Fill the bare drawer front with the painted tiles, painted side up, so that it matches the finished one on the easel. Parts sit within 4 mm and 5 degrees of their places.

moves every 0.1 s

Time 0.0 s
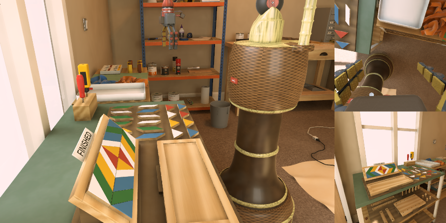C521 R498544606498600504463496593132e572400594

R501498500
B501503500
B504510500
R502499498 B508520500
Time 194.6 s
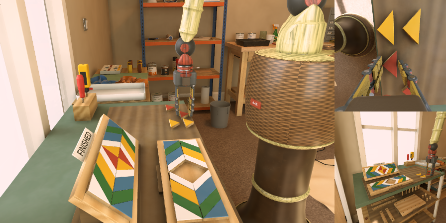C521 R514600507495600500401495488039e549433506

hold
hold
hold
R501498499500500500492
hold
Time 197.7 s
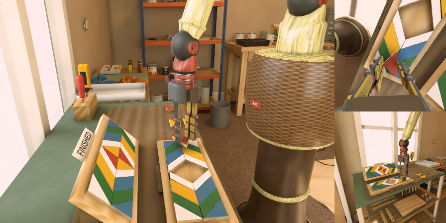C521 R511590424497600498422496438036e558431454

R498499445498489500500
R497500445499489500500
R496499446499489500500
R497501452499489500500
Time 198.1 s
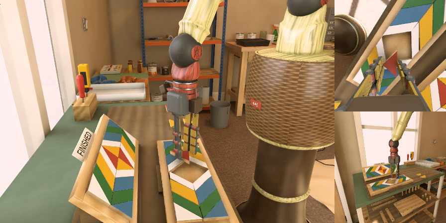C521 R511590401497600498432497426036e560436442

R499502461498489500500
R501504475499492500500
R501503487499495501500
R501501496
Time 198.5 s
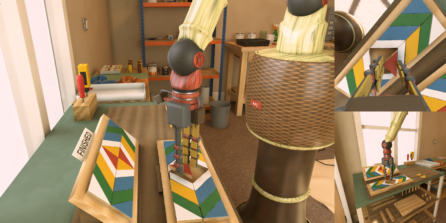C521 R511592389498600497441496419036e560441436

R501499500499499500500
hold
hold
hold
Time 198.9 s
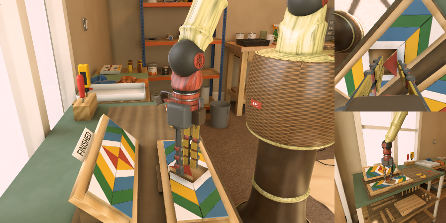C521 R511592388498600496442496418036e560441436

hold
R500498502
R500498503
hold
hold
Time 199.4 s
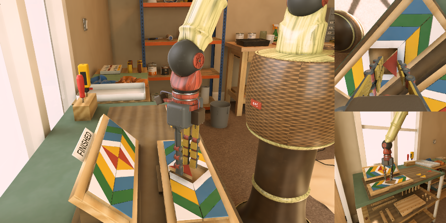C521 R511592389498600496442496419036e560441436

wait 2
R502500501
R503502502
R503503502
R502503502
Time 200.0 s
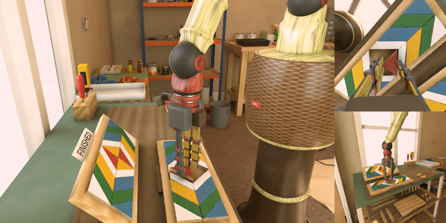C521 R511594389498600496442496419036e560442436

R501502502
R501502502
R500500500
R499499499
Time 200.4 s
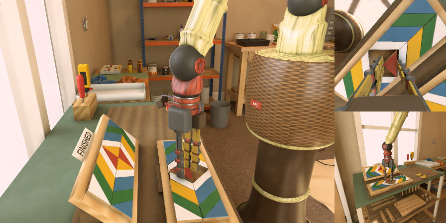C521 R511595389498600496442496419036e560443436

R499498498
hold
R500499500
hold
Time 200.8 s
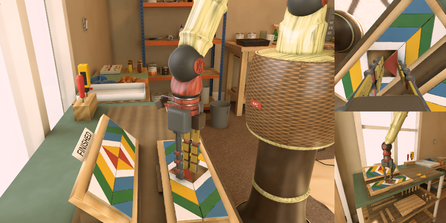C521 R511595388498600496442496419036e559443435

hold
hold
R501498501500500500514
R501498501500500500504
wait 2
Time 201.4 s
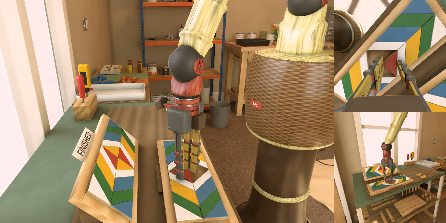C521 R511595388498600496442496419039e559444435

hold
hold
R500496502
R500494503
R501491508500504500500
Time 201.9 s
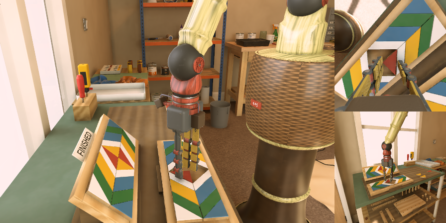C521 R511594388498600496442496419040e560443435

R501489514500510500500
R501489521500519500500
R500491526500528500500
R500495530500534500507
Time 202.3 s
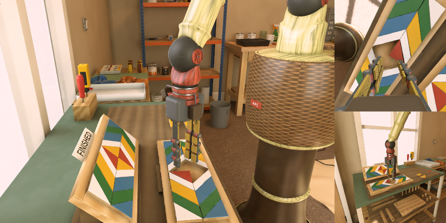C521 R510591397497600497420496440040e560439440

R499498530500536500500
R500500531500536500500
R499499532500536500500
R498498532501535500500
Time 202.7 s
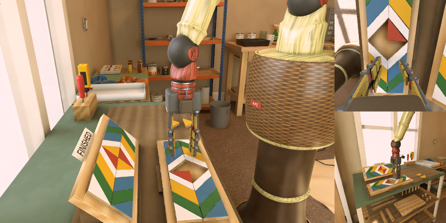C521 R508591411496600498401495486047e558436446

R497498532501535500500
R498499531501535500500
R498498530500536500500
R499497529500536500500
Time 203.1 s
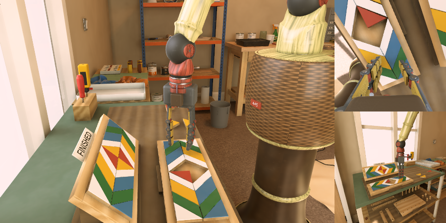C521 R506591425496600501406496535047e556434453

R500497530500536500500
R500496531501535500500
R499497531501535500500
R499498530500536500500
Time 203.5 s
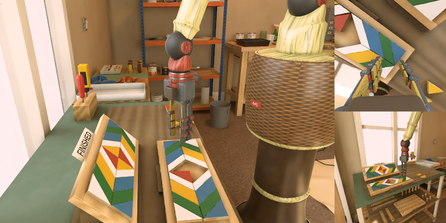C521 R507590439497600503435496576047e555431459

R499499531500536500500
R500499532500536500500
R501499532501535500500
R500499531501535500500
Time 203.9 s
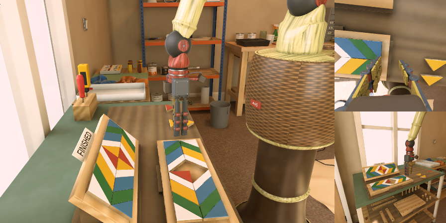C521 R508591453499600504479496598047e554430466

R499499531500535500500
R500500531500536500500
R499499530500536500500
R499498530501536500500
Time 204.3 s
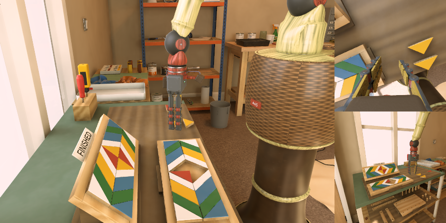C521 R509591465501600504529496596047e552429474

R498498531501535500500
R499499531501535500500
R499499531500536500500
R499500531500536500500
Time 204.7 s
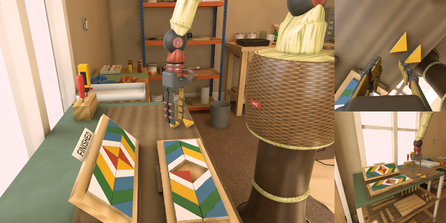C521 R510591476503600503572496570047e551429481

R499500530500535500500
R500503527501535500500
R500506522501535500500
R500508516501531500500
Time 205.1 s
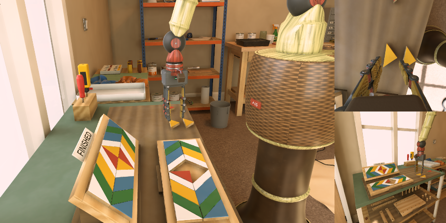C521 R511593485505600501596495528047e549430488

R499507508500522500500
R500504503500512501500
hold
hold
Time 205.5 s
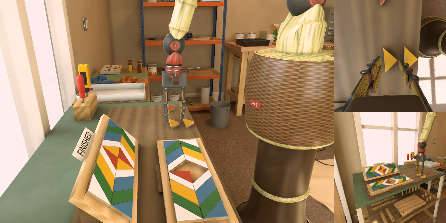C521 R511595486504600500599496512047e548431489

R502498500501500500500
hold
R501499500500500500500
hold
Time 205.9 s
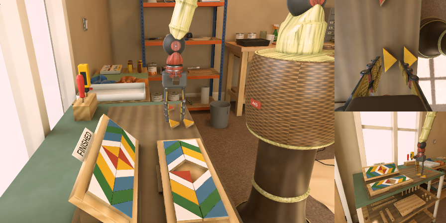C521 R511595486505600501599495512047e548431489

hold
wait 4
R501498499
hold
hold
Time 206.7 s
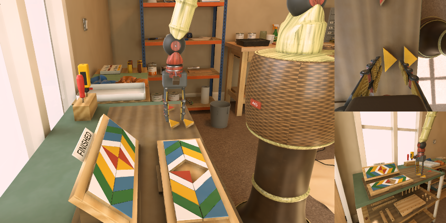C521 R511595485505600501599495512047e548431489

hold
R502501503
R502503506
R502505505
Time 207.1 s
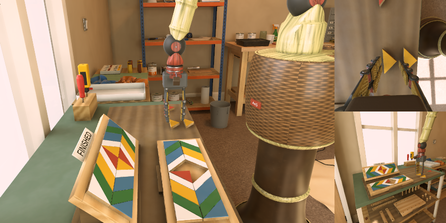C521 R511596487505600501599495512047e548432489

R501505502
R502506500
R502506499
R501505499
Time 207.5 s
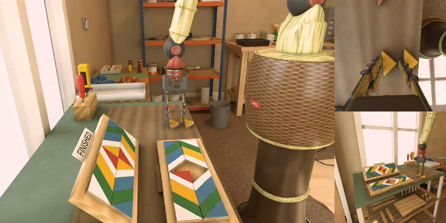C521 R512599487505600501599495512047e546434489

R501503500
hold
hold
R501498500500499500486
hold
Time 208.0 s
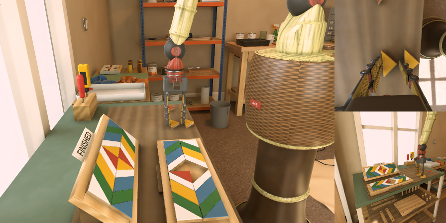C521 R512600487505600501599495513047e546435489

hold
hold
hold
hold
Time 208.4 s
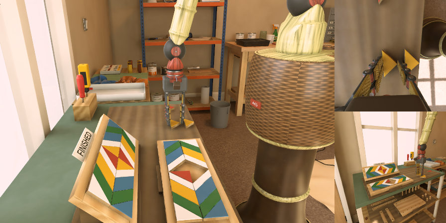C521 R511600487505600501599495513038e546435489

hold
hold
R501494500
R501488499
R502479493500494500500
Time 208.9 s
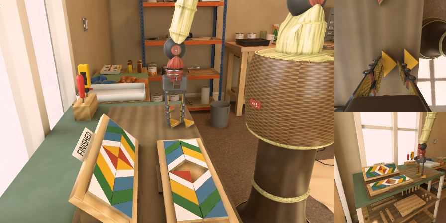C521 R511598487505600501599495513038e547434489

R504474484500486500500
R506475470500476500500
R507483459500470500500
R507492452500467499500
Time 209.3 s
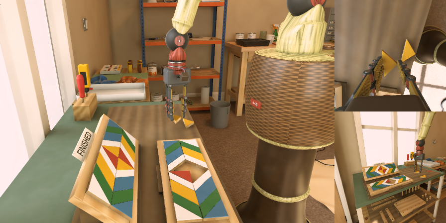C521 R513590477504600503591496541038e552427483

R505498450499466499500
R505500449499466500500
R506499449499466500500
R507499450499465500500
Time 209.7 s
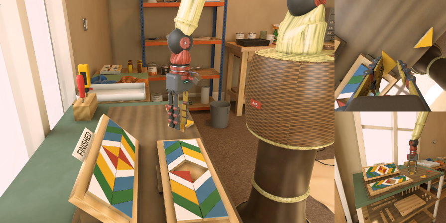C521 R513589458502600505562495578038e555428470

R507499451499465499500
R508499452499466500500
R508498453499466500500
R509499454499466500500
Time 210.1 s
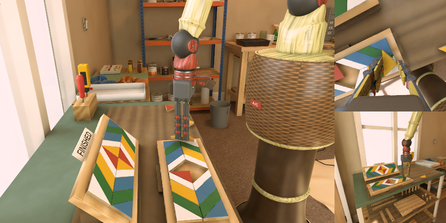C521 R515589438500600506519494598038e558429458

R508499453499466499500
R506498452499466499500
R505497452499466499500
R505497452499466500500
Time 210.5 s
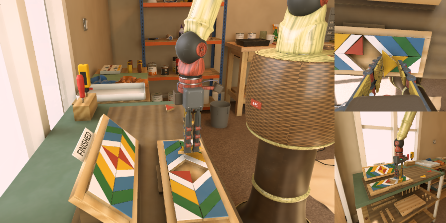C521 R515589418499600505472494596038e561432447

R506499454499466500500
R506501459499466500500
R505504466499467500500
R503504478499475500500
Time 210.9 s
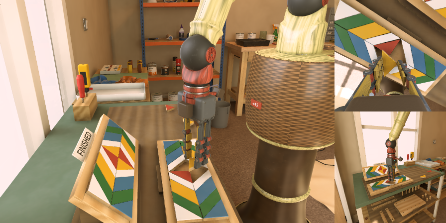C521 R516590399497600504431495572038e564436438

R502504489499484500500
R501501496499492500500
R501499500499497500500
hold
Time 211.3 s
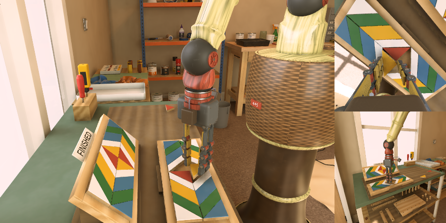C521 R516592395496600503421495561038e564438436

hold
R500498501
hold
hold
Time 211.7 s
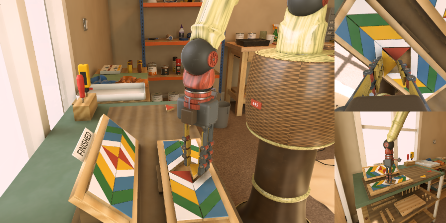C521 R516592395497600503421495561038e564438436

R500498502
hold
R500498502
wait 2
R501500501
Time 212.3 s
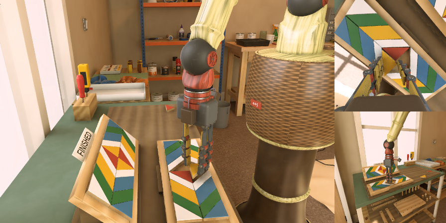C521 R516592396497600503421495561038e563438436

R501502500
R501504500
R501503500
R501503501
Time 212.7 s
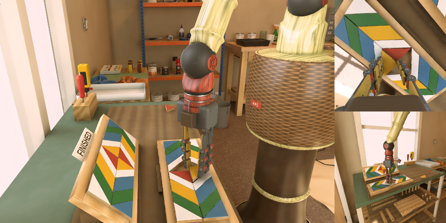C521 R516594395497600503421495561038e563440435

R501502501
R500501501
R499499500
R498499499
